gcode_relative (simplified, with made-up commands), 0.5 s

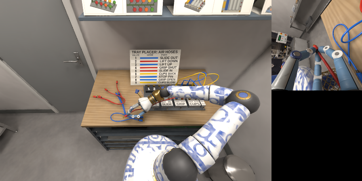R 338 188 130, -35 82 -45, 17 -42 -89, 7, tips 0 -12 148, 13 6 148, -5 8 146. Base. Head 0 50. Camera 17 151 735, 64 0 -77, 0 -100 0

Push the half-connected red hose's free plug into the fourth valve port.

G91 G1 X39.5 Y-52.2 Z51.5 A-16.6 B-6.4 C-3.7 S0.0
